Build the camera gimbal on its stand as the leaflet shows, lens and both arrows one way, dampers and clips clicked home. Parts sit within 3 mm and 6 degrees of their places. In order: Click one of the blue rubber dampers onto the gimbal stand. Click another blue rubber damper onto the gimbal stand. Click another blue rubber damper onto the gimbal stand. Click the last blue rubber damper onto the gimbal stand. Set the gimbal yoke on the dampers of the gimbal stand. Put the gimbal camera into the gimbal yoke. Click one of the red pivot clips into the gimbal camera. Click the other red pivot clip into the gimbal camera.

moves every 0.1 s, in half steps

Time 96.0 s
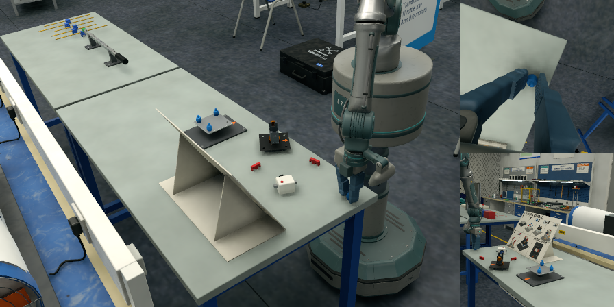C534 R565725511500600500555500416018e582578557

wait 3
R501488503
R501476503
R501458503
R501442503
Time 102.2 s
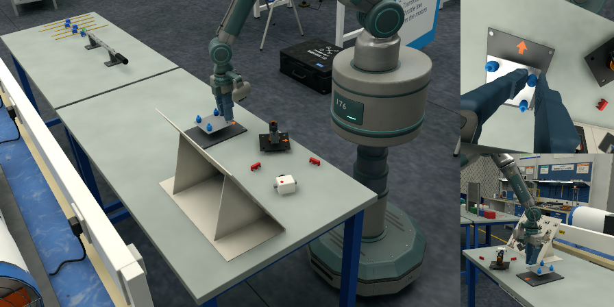C534 R476710616502600498555497416018e533569626

R504506498
R504506498
R503504499
R502502501
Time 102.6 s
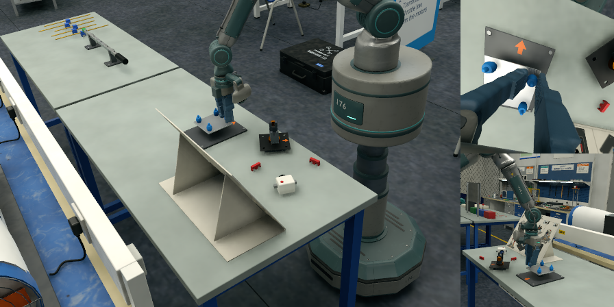C534 R476712616502600498555497416018e532571626

R502500501
R503500499
R501502498
R503502499
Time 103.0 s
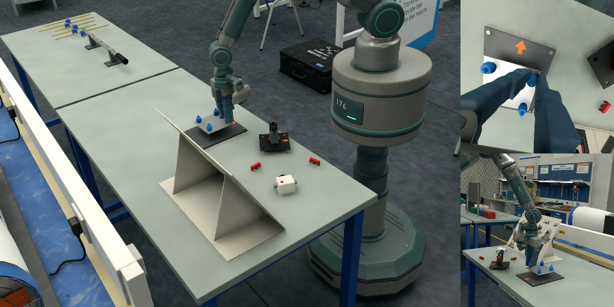C534 R476713616502600498555497416018e531571626

R503500499
R503500499
R503502499
R503502499
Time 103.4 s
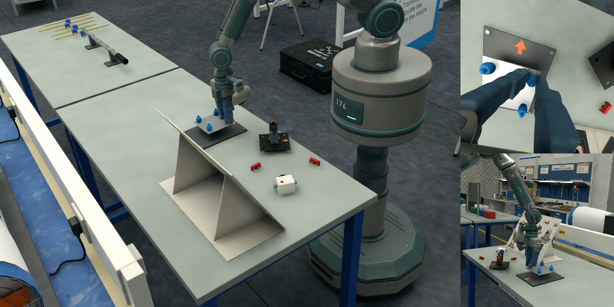C534 R476713616502600498555497416018e531572626

R503502499
hold
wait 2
R503500499
R503506499
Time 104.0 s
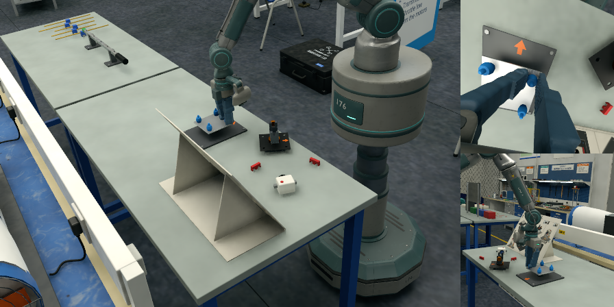C534 R476714616502600498555497416018e531572626

R503510499
R504510501
hold
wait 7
R503500499
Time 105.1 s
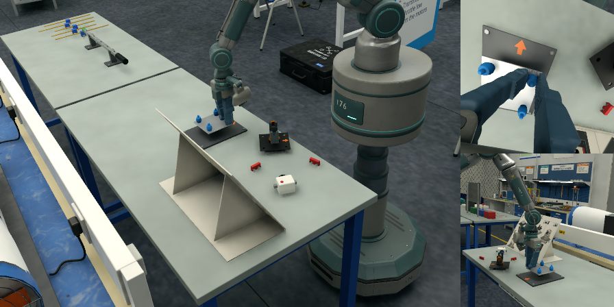C534 R476714616501600498555497416018e531572626

R503502499
R503500499
R503498499
R503494499
R503492499
